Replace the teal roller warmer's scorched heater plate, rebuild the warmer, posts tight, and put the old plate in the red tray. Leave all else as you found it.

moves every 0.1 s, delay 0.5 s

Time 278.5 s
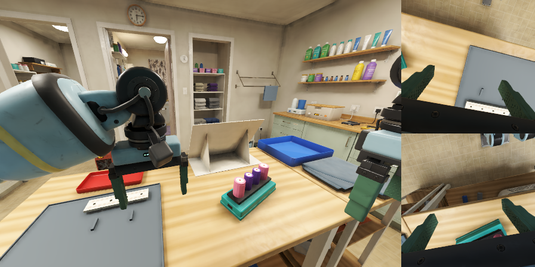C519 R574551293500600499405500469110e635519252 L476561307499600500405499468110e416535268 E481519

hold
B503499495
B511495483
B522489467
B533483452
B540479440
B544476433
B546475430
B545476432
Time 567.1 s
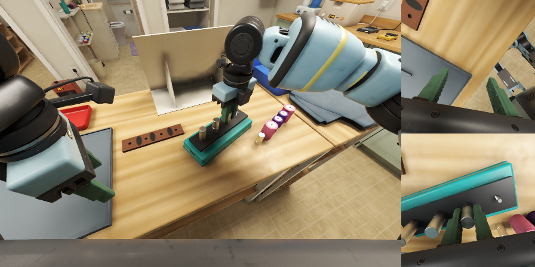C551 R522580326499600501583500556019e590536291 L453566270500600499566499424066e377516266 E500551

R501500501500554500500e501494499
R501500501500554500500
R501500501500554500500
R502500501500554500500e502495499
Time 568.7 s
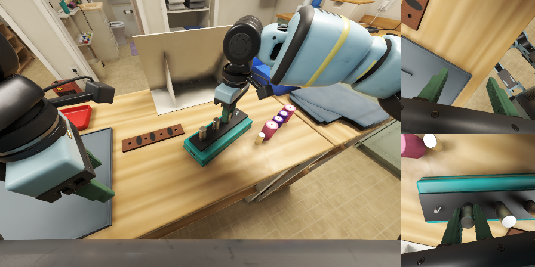C551 R522580326501600500430500429019e590530290 L453565270500600499566499424066e377515265 E500551

R501499499500554500500e499494499
R501499500500554499500
R502500501500555499500
R502500501500555500500e501493498
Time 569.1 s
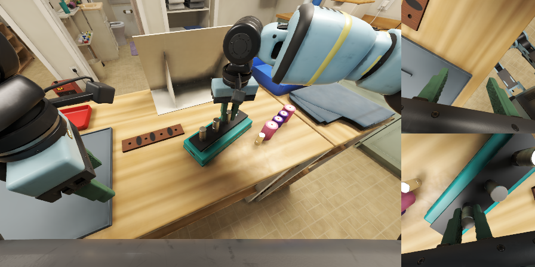C551 R522580325500600499400500509020e590527289 L453566270500600499566499424066e377516265 E500551

R502500501500554499500
R502500500499538499500
hold
R500500499500504500500
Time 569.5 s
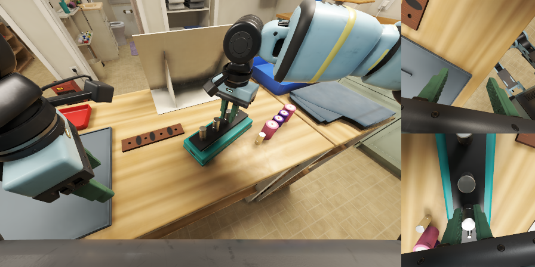C551 R521580325499600499428500570020e590525289 L453565270501600499566499424066e377515265 E500551

hold
hold
R500500499500501500515
R500500500500501500514
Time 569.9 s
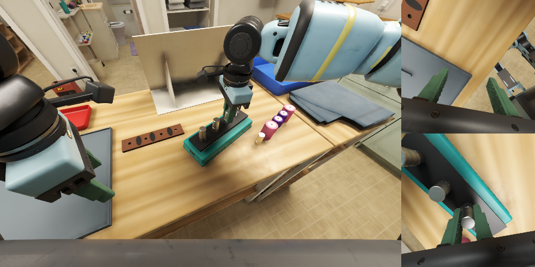C551 R522580326499600500482500598019e590524289 L453565270500600499566499424066e377515265 E500551

R500500500
hold
hold
R500493500
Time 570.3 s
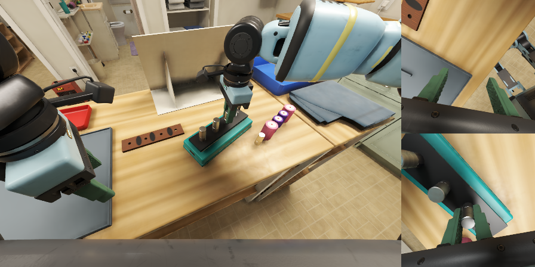C551 R522580326499600500483500599020e590524289 L453565270500600499566499424066e377515265 E500551

R500484500
R501477499500494500500e499488497
R504476498500487500504e501488496
R508483497500476500500e506494496
R512494495500466500500e512502496
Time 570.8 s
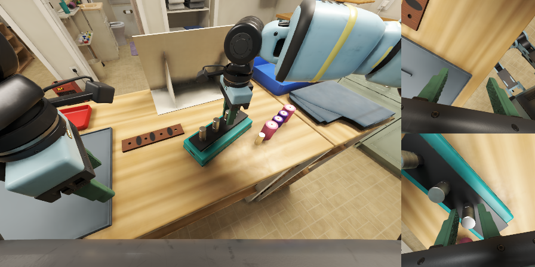C551 R522580326499600500484500599033e590523288 L453565270500600499566499424066e377515265 E500551

R514499495500461500500e514505496
R514500495500460499500e513505496
R513500495500459499500e513506496
R513500494499459500503e513507496
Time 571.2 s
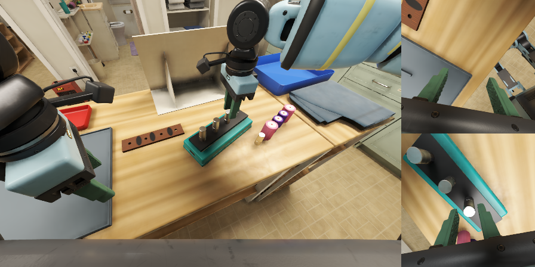C551 R522572325499600500475500597037e590519287 L453565270500600499566499424066e377515265 E500551

R513500494499459500500e512506496
R513500494500460500496e513506495
R513500494500459500500e512505495
R514500494500459500497e513505494
